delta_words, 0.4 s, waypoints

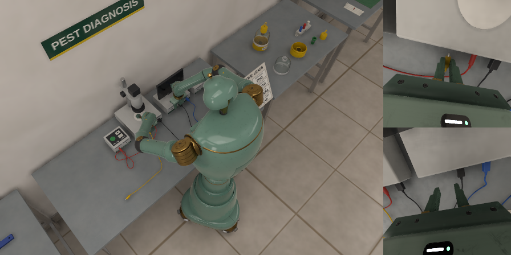R -92 1757 1254, -7 99 8, 73 0 68, 34. L -288 1808 1075, -14 98 15, 73 0 68, 12. Base. Camera 1854, 0 85 52, 100 0 0

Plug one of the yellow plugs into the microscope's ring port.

R right 0 L left 12 away 11 tipaway 0 close 12 B500500500
